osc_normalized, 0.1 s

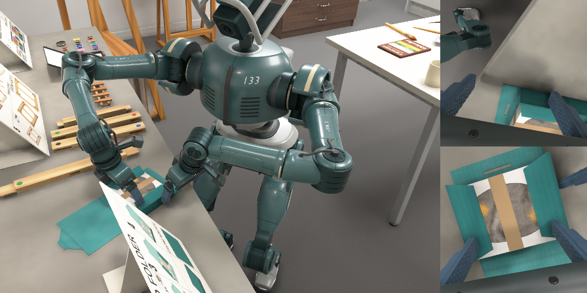R 457 -144 41, -26 9 -96, 33 95 0, 104. L 375 -29 25, -10 -36 -93, 96 -27 0, 104. Base. Camera 1035 414 761, -72 -35 -60, -44 90 0

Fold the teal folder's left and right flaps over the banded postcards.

[0.000, 0.000, 0.000, 0.000, 0.000, 0.000, -0.89, -0.004, 0.009, 0.029, 0.002, -0.001, -0.011, -0.88, 0.000, 0.000, 0.000]
